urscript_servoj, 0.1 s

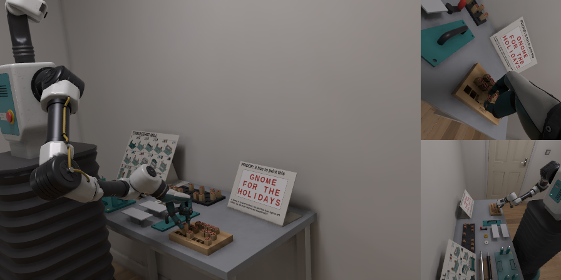R joints -41 33 115 -14 -46 35, 243 -415 68, -3 -34 -94, 100 -10 0, 5, tips 15 32 124, 16 60 125, 7 45 63, -10 43 55, -22 42 51. Torso joints 461. Base. Camera -597 -1271 595, 75 63 -20, 63 -77 -8
servoj([-0.7241, 0.5788, 2.0116, -0.2522, -0.8043, 0.6147])
rq_move(241)
set_thumb([0.015, 0.032, 0.124])
set_index([0.016, 0.060, 0.125])
set_middle([0.007, 0.045, 0.063])
set_ring([-0.010, 0.043, 0.055])
set_little([-0.022, 0.042, 0.051])
set_torso([0.461])
set_base([0.000, 0.000, 0.0000])

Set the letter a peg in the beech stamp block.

servoj([-0.7172, 0.5787, 2.0087, -0.2467, -0.8065, 0.6093])
rq_move(255)
set_thumb([0.017, 0.050, 0.118])
set_index([0.019, 0.044, 0.119])
set_ring([-0.011, 0.044, 0.055])
set_little([-0.022, 0.042, 0.050])
set_base([0.000, 0.000, 0.0001])
